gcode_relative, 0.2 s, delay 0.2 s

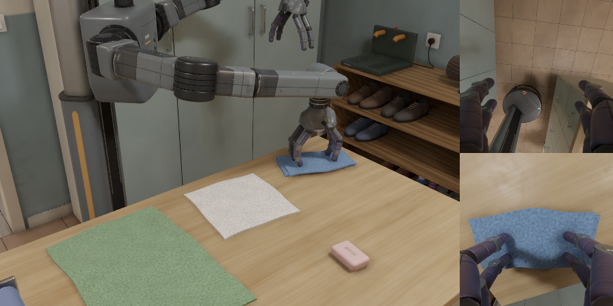R 692 -148 25, 0 0 -100, -91 -41 0, 100, tips 22 -60 175, 22 59 176, -22 60 176, -22 -59 176. L 586 392 258, 0 0 -100, 76 -65 0, 151, tips 22 88 176, 22 -88 176, -22 -88 176, -22 88 176. Camera 627 -1550 759, -13 88 -46, 99 15 -1

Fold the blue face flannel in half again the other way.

T1 G91 G1 X-5.1 Y3.8 Z0.0 A0.0 B-0.1 C-7.9 S99.9
T1 M100 (index) 0.0 1.2 -0.3
